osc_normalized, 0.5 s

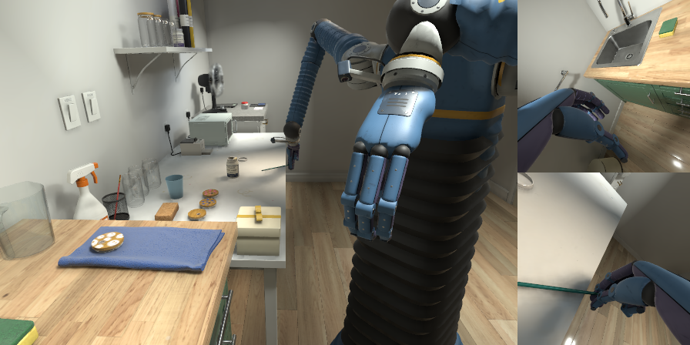R -131 -728 5, 8 6 -99, -80 -59 -10, 0, tips 15 37 144, 24 45 142, 6 45 141, -9 33 61. L 679 200 393, -7 -2 -100, -96 -26 7, 70, tips 15 1 143, 23 -84 142, 6 -84 142, -11 -85 138. Camera 1016 381 585, -60 -72 -36, -76 65 -3

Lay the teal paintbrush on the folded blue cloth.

[-0.001, -0.016, -0.028, 0.009, -0.009, 0.257, 1.00, 0.001, -0.033, -0.002, 0.004, 0.034, 0.004, 0.004, 0.036, 0.009, 0.000, -0.005, 0.034, 0.000, 0.000, 0.000, 0.000, 0.000, 0.000, -0.21, 0.000, 0.000, 0.000, 0.000, 0.000, 0.000, 0.000, 0.000, 0.000, 0.000, 0.000, 0.000]
